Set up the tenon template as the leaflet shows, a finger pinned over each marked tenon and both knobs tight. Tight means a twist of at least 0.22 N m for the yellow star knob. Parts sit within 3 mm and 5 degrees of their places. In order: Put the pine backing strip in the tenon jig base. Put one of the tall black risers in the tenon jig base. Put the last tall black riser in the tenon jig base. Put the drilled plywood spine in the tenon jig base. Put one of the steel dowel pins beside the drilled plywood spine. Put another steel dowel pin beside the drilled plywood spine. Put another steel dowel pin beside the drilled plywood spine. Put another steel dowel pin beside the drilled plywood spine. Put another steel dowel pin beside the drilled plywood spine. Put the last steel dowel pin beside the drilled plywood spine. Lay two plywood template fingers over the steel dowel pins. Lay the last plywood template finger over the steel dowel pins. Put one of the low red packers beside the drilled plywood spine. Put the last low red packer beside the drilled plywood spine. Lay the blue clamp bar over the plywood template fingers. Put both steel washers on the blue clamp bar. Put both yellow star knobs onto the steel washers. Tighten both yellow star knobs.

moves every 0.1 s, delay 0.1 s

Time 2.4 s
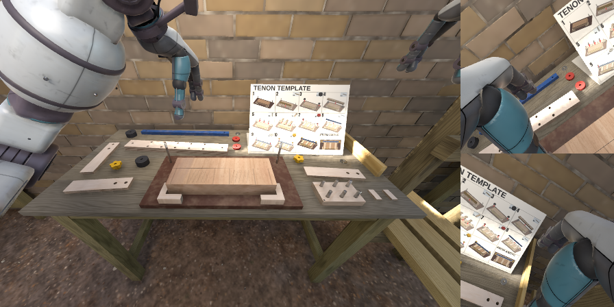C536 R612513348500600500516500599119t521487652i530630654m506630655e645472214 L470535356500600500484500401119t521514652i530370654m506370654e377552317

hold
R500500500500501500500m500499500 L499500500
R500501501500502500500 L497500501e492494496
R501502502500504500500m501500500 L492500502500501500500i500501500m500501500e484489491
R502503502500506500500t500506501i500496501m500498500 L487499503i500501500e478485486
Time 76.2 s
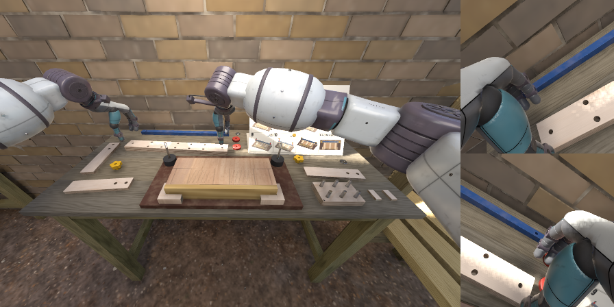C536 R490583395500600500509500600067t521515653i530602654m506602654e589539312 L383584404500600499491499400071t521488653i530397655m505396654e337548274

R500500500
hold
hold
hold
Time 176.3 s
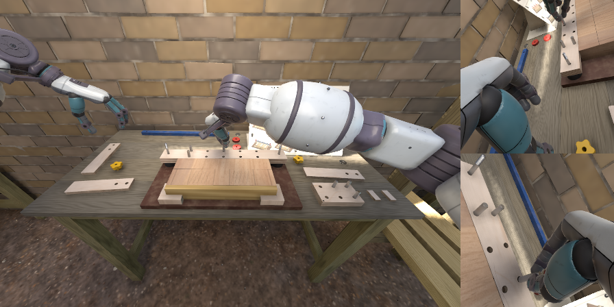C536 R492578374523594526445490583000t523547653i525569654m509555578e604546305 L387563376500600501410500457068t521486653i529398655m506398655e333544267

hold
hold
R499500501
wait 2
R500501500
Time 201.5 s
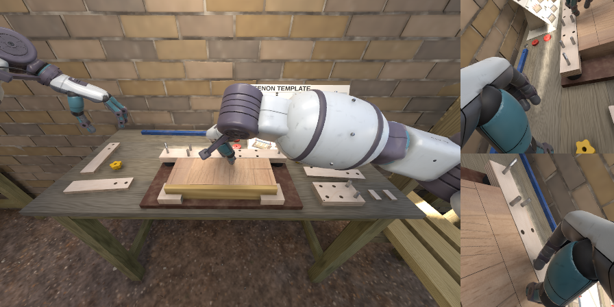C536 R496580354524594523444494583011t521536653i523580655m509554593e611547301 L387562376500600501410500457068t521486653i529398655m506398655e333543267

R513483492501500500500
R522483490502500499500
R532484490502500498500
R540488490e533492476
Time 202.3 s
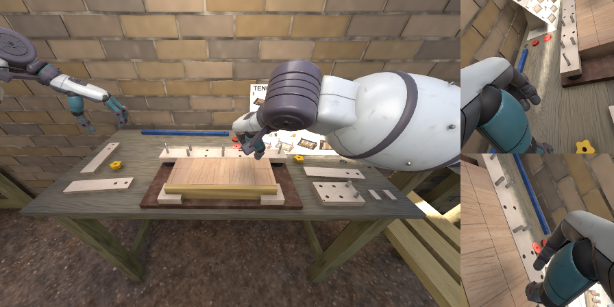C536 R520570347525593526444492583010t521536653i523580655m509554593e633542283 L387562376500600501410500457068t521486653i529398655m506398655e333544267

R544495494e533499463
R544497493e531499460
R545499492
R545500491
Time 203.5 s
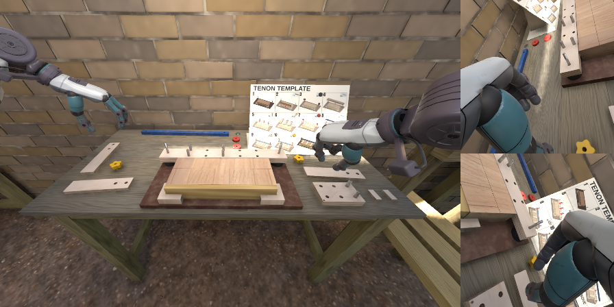C536 R574571334525593525444493583010t521536653i523580655m509554593e664542225 L387562376500600501410500457068t521486653i529398655m506398655e333543267

R540513486
R537514487
R531516490
R523519493
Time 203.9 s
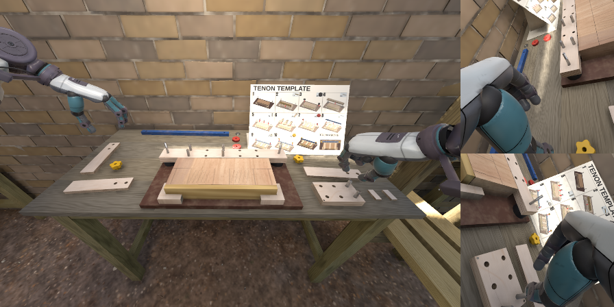C536 R590576328525593525444493583010t521536653i523580655m509554593e666541206 L387562376500600501410500457068t521486653i529398655m506398655e333543267

R515521496
R508519498
R504515499
R502510499
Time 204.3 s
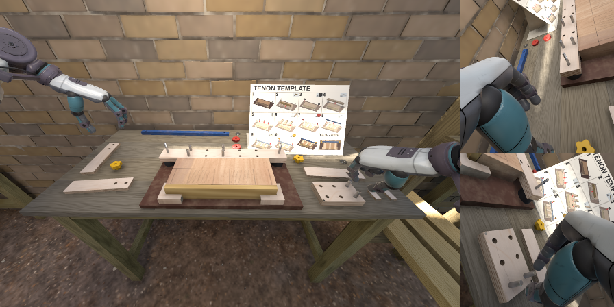C536 R596584326525593525444493583010t521536653i523580655m509554593e666541201 L387562376500600501410500457068t521486653i529398655m506398655e333543267

R501506499
hold
hold
hold
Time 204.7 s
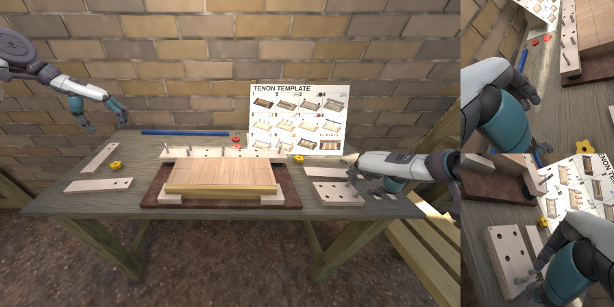C536 R597586326526593525444493583010t521536653i523580655m509554593e666541200 L387562376500600501410500457068t521486653i529398655m506398655e333543267

R499503501
R499506501
R500511501
R501514500
R500512500
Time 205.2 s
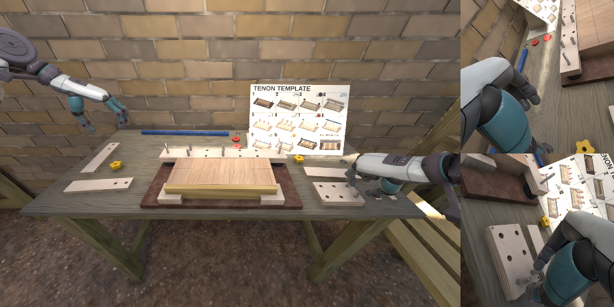C536 R596590327526593525444493583010t521536653i523580655m509554593e666542201 L387562376500600501410500457068t521486653i529398655m506398655e333543267

R500507500
R500503500
R500501500
hold
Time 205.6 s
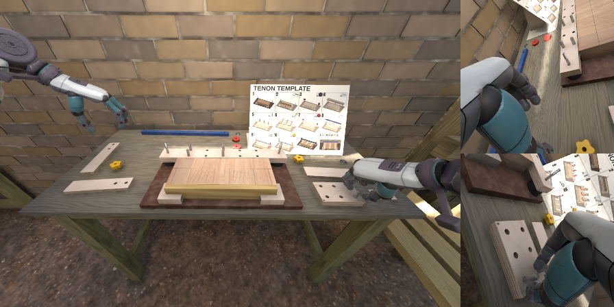C536 R597592326526593525444493583010t521536653i523580655m509554593e666542200 L387562376500600501410500457068t521486653i529398655m506398655e333543267

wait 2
R500500499t500502500i500497500
Rt500504500i500496500
R500500499i500495500
Rt500504500i501495500
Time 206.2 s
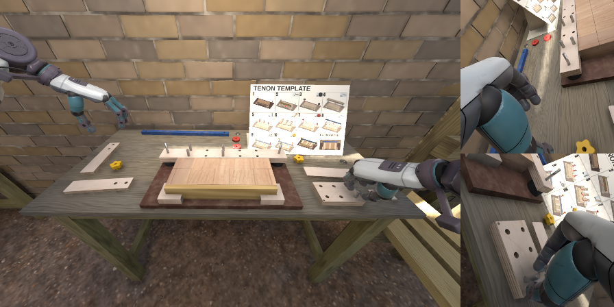C536 R596592326526593525444493583007t521539653i523577655m509554593e666542200 L387562376500600501410500457068t521486653i529398655m506398655e333543267

Rt500504500i501495500
Ri501495500
Rt500504500i500495500
Rt500504500i500495500
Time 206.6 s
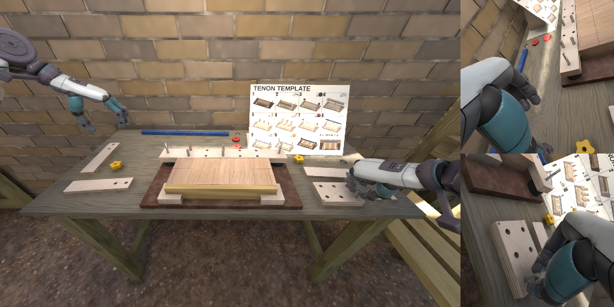C536 R596592326526593525444493583000t521542653i524571655m509554593e666542200 L387562376500600501410500457068t521486653i529398655m506398655e333543267

Rt500503499i500497499
R500499500t501509497i502491496m500500497
R500497500t502515494i503485493m500499496
R500493499t502516495i503484494
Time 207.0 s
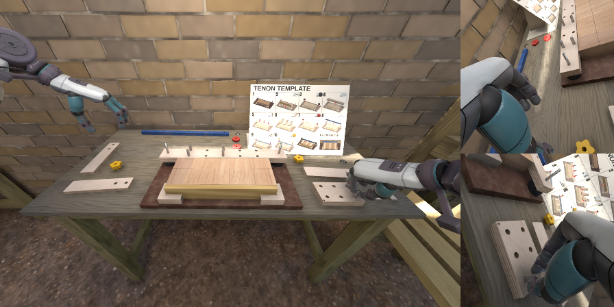C536 R596592326526593525444493583000t521544653i525569655m509554591e666542200 L387562376500600501410500457068t521486653i529398655m506398655e333543267

R500487499t502516495m500500496
R499480499m500500496
R497473501t503516495m500500496
R492468503t504516495m500500496
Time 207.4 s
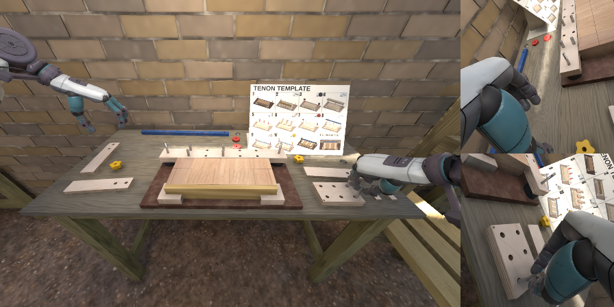C536 R596586326526593525444493583000t520545652i525568654m509554586e666541201 L387562376500600501410500457068t521486653i529398655m506398655e333543267

R483467507e499496524
R474470511m500500496e498497535
R466477514e496500545
R462485514m500501497
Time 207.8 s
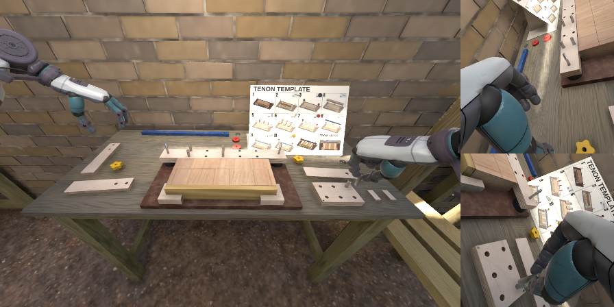C536 R588573329525593525444493583000t520545652i525568654m509554581e666541214 L387562376500600501410500457068t521486653i529398655m506398655e333544267

R459488514
R458490514
R457492514t505516495m500501499
R457493515e482499553
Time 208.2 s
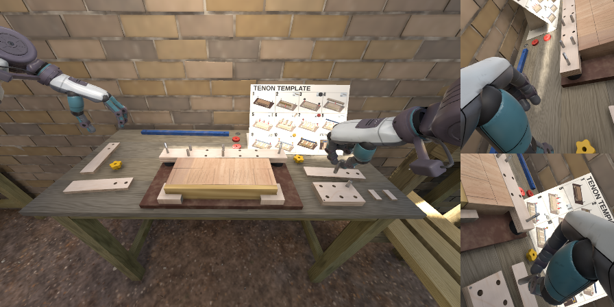C536 R571568335526593525444493583000t520545652i525568654m509555579e661542235 L387562376499600501410500457068t521486653i529398655m506398655e333543267

R457494517e480497552
R457495518e478498551
R459496519e475500550
R461497521e474499547
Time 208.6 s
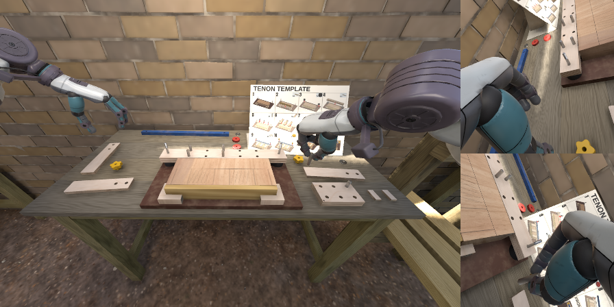C536 R554566342526593525444493583000t521545653i525568654m509556579e652542257 L387562376500600501410500457068t521486653i529398655m506398655e333544267

R463498526
R466499530
R471501534
R474502536
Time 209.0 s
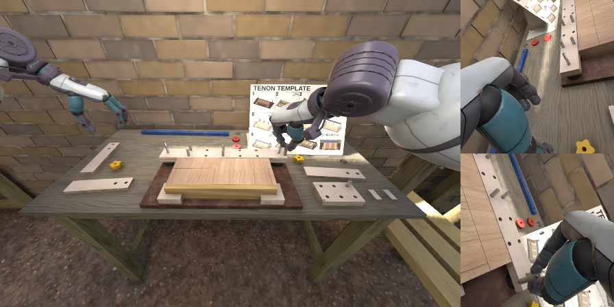C536 R539565354526593524444494583000t521545653i525568654m509556579e641541274 L387562376500600501410500457068t521486653i529398655m506398655e333543267

R476503536e475500529
R478504534e476499525
R480506528
R483509521
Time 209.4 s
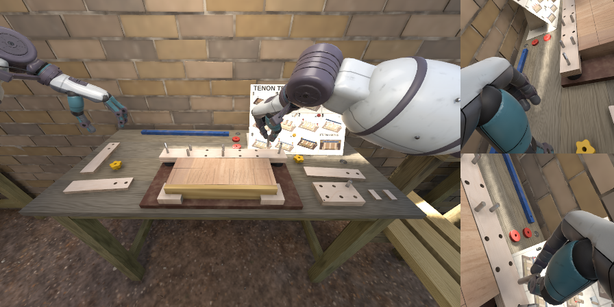C536 R529567368526594524444494583000t521545653i525569654m509556579e630542286 L387562376500600501410500457068t521486653i529398655m506398655e333543267

R488512513
R492512508t506516495
R495509505
R497507503
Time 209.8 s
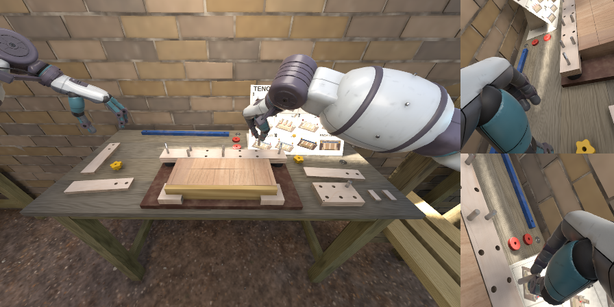C536 R524572374526593525444494583000t521545653i525569654m509556579e626545289 L387562376500600501410500457068t521486653i529398655m506398655e333543267

R498505501
R499505500
R500504500
R500503500
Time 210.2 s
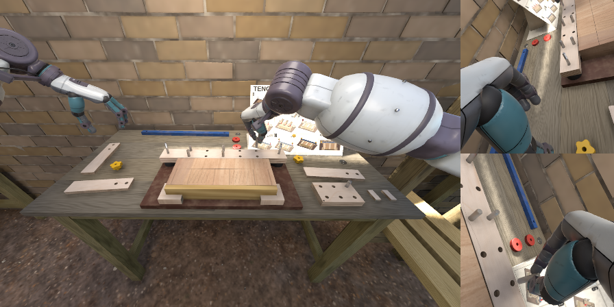C536 R524574374526593525444493583000t522544653i525569654m509556579e626546290 L387562376500600501410500457068t521486653i529398655m506398655e333543267

R500503500
R500503500
R501502500
hold
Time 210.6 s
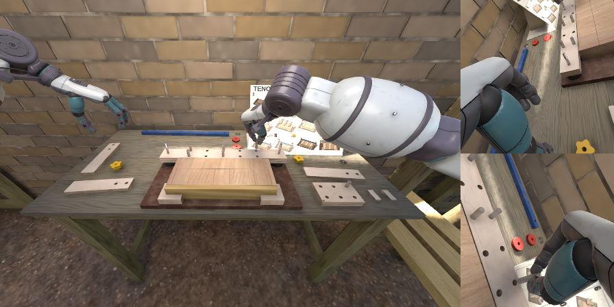C536 R524575374526593525444493583000t522544653i525569654m509556579e626547289 L387562376500600501410500457068t521486653i529398655m506398655e333543267

hold
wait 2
R500501499
hold
R500502499
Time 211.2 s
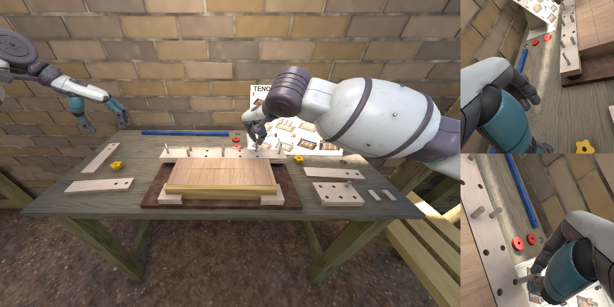C536 R524575374526593525444493583000t522544653i525569654m509556579e626547289 L387562376500600501410500457068t521486653i529398655m506398655e333543267

R499502499
R499503499
hold
hold
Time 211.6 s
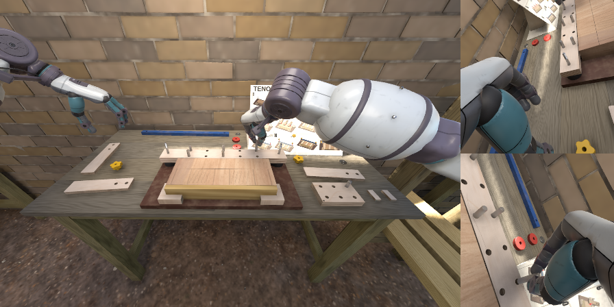C536 R524576374526593525444493583000t522544653i525569654m509556579e626548289 L387562376500600501410500457068t521486653i529398655m506398655e333543267

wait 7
R500501500
R500502500
R500503500
R500503500
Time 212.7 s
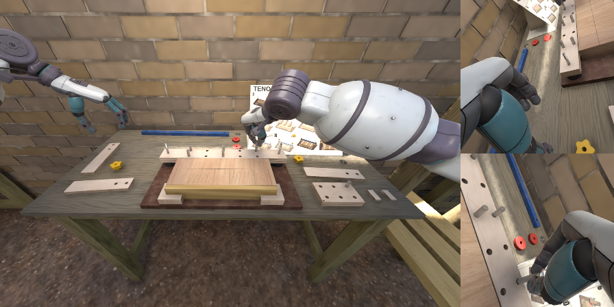C536 R524577374526593525444493583000t522544653i525569654m509556579e626548289 L387562376500600501410500457068t521486653i529398655m506398655e333543267

R500503500
R500502500
R500503500
R500504500
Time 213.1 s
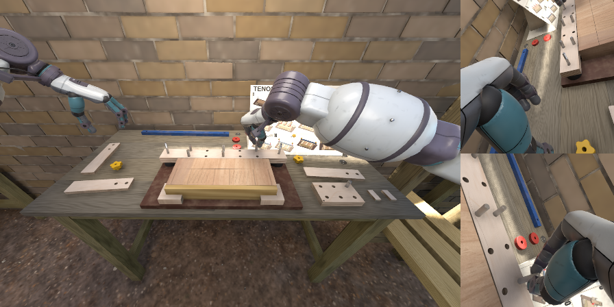C536 R524578374526593525444493583000t522545653i525569654m509556579e626549289 L387562376500600501410500457068t521486653i529398655m506398655e333543267

R500505500
R500506500e501499500
R500500500
hold
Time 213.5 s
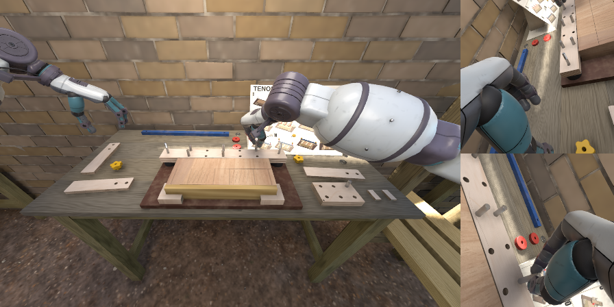C536 R523577374526593525444493583000t521545653i525569655m509556579e627547289 L387562376500600501410500457068t521486653i529398655m506398655e333543267

hold
hold
hold
hold
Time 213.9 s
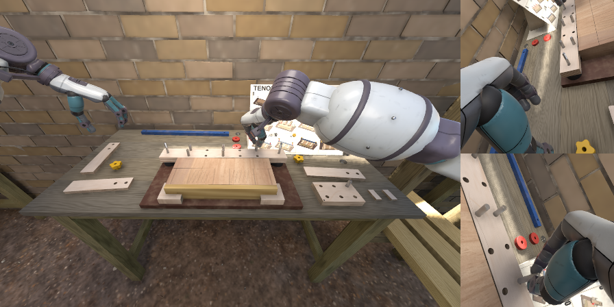C536 R523577373526593525444493583000t522545653i525569655m509556579e627547289 L387562376500600501410500457068t521486653i529398655m506398655e333543267

hold
R501500500
R501499500
R501499501
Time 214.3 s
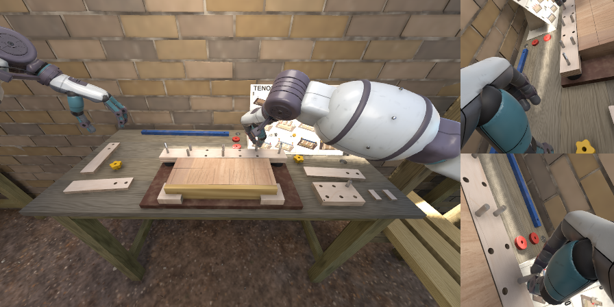C536 R524577373526593525444493583000t522545653i525569655m509556579e627547289 L387562376500600501410500457068t521486653i529398655m506398655e333543267

R501499502
hold
R500500501
hold
R500501500
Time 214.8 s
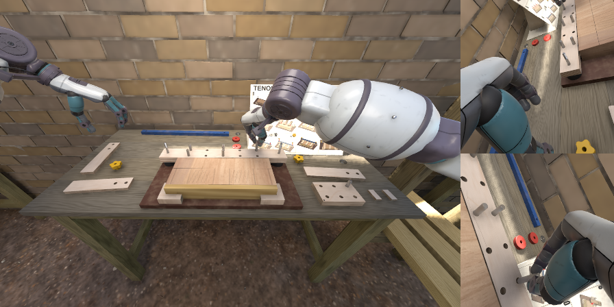C536 R524577374526593525444493583000t522545653i525569655m509556579e627547289 L387562376500600501410500457068t521486653i529398655m506398655e333543267

R500502500
R500503500
R500503500
R500503500
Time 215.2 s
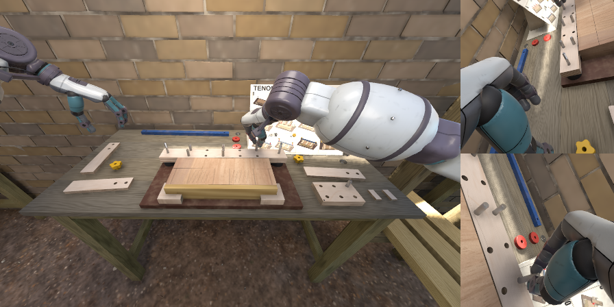C536 R524578374526593525444493583000t522545653i525569655m509556579e627548289 L387562376500600501410500457068t521486653i529398655m506398655e333543267

R500503500
R500503500
R500503500
R500504500
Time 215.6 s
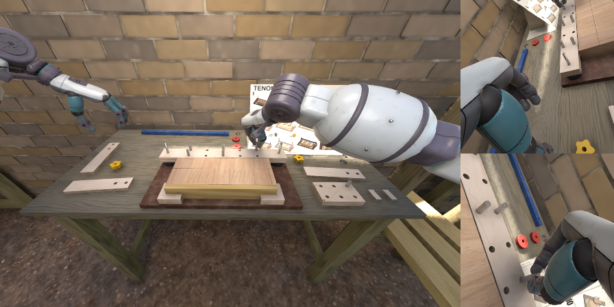C536 R524579374526593525444493583000t522545653i525569655m509556579e627548289 L387562376500600501410500457068t521486653i529398655m506398655e333543267

R500504500
R500504499
R501503499
R501504500
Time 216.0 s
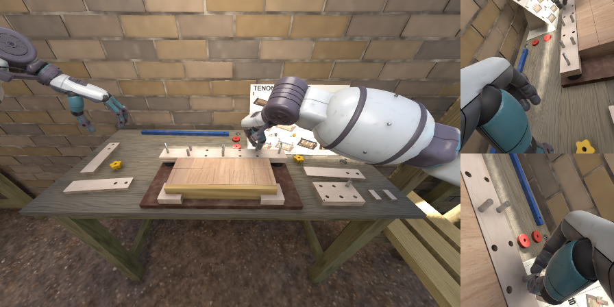C536 R524581374526593525444493583000t522545653i525569655m509556579e627549288 L387562376500600501410500457068t521486653i529398655m506398655e333543267

R500503500
R500503500
R500504500
hold
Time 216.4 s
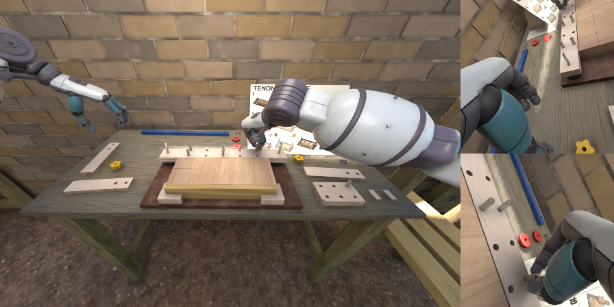C536 R524581374525593525444493583000t522545653i525569655m509556579e627550289 L387562376500600501410500457068t521486653i529398655m506398655e333543267

hold
R500500501
hold
hold
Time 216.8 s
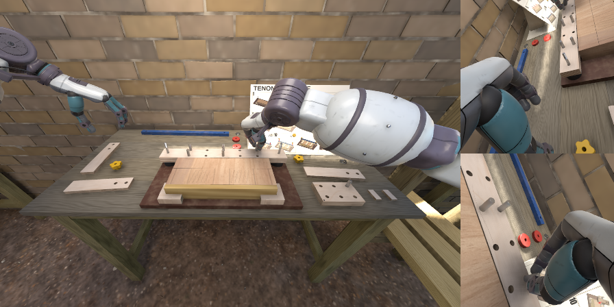C536 R524581374526593525444493583000t522545653i525569655m509556579e627550289 L387562376500600501410500457068t521486653i529398655m506398655e333543267

hold
hold
R500501500
Rt503509497i501492497
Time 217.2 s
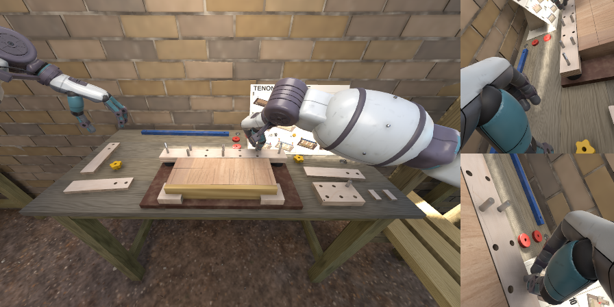C536 R524581374526593525444493583000t522545653i525569655m509556579e627550289 L387562376500600501410500457068t521486653i529398655m506398655e333543267

Rt500501500i500499500
Rt500499500i500501500
hold
Rt501499500i500501500
